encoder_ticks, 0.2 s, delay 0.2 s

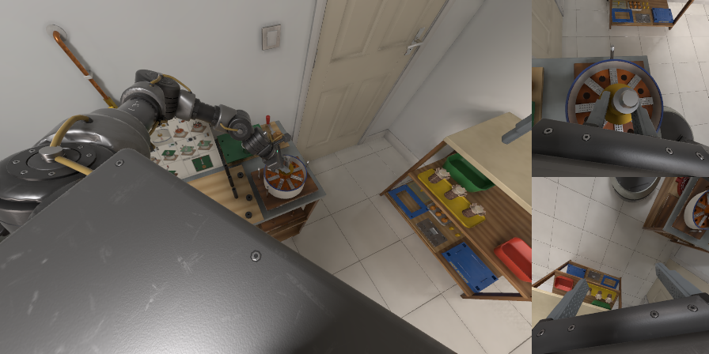R joints 131 25 -130 84 -75 38 141, 577 -290 537, 0 0 -100, 0 100 0, 110. L joints 66 46 -104 99 -24 -16 -104, 534 203 148, 35 -45 -82, -79 -61 0, 35. Torso joints 913. Base. Head 32 59. Camera 108 36 813, 43 27 -86, 53 -85 0
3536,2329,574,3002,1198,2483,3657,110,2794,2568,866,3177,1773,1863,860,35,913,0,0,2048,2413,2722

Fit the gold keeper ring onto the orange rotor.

3536,2329,574,3003,1198,2483,3657,110,2747,2545,860,3116,1821,1878,818,28,913,0,0,2048,2412,2721
